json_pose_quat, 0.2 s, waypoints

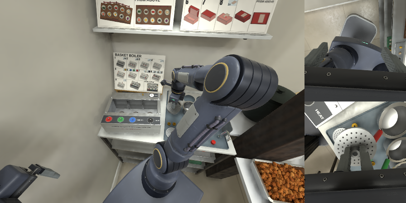R 223 -471 240, -1 0 -100, 28 -96 0, 17. L 250 157 381, 0 0 -100, 34 -94 0, 110. Base. Head -47 48. Camera 24 -58 764, 46 -49 -74, -73 -68 0
{"right": {"position": [0.223, -0.471, 0.240], "rotation": [0.001, 0.990, 0.140, -0.003], "gripper": 0.017}, "left": {"position": [0.250, 0.157, 0.381], "rotation": [0.001, 0.985, 0.172, 0.001], "gripper": 0.110}, "base": [0.000, 0.000, 0.000], "head": [-0.819, 0.839]}

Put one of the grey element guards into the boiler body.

{"right": {"position": [0.270, -0.455, 0.260], "rotation": [-0.001, 0.982, 0.187, 0.000], "gripper": 0.000}}
